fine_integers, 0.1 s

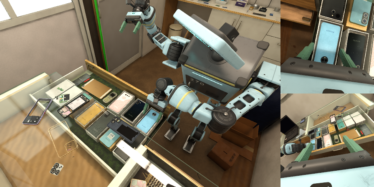R 237 -516 390, 85 13 -51, 1 -97 -23, 100. L 462 -161 72, 47 0 -88, 0 -100 1, 84. Camera 903 74 793, -55 -40 -73, -61 79 3
23684,-51617,39026,-25584,1476,-14258,10027,46151,-16116,7162,30436,20,7564,8418

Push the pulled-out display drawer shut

24449,-51253,35294,-26245,692,-13531,6027,46166,-15529,9061,30431,11,7599,8418
